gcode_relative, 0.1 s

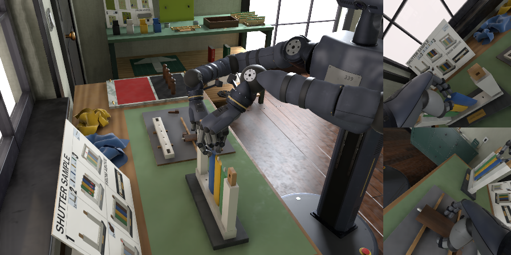R 458 -308 31, -2 -7 -100, 27 96 -8, 55, tips 15 12 124, 23 82 125, 6 82 125, -10 41 66, -22 39 59. L 622 -6 202, 5 10 -99, -97 25 -2, 13, tips 15 -32 124, 23 -60 125, 6 -60 125, -10 -42 56, -22 -42 51. Base. Camera 1043 583 718, -44 -73 -52, -86 52 0

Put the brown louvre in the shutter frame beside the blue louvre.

T1 G91 G1 X0.2 Y0.0 Z-1.9 A0.0 B0.0 C0.0 S43.4
T1 M100 (thumb) 0.0 2.9 0.0
T1 M100 (index) 0.0 -2.4 0.0
T1 M100 (middle) 0.0 -3.0 0.0
T2 G91 G1 X-8.4 Y2.8 Z10.1 A0.0 B0.0 C0.0 S26.6
T2 M100 (ring) 0.5 1.2 1.8
T2 M100 (little) 0.4 1.2 1.2
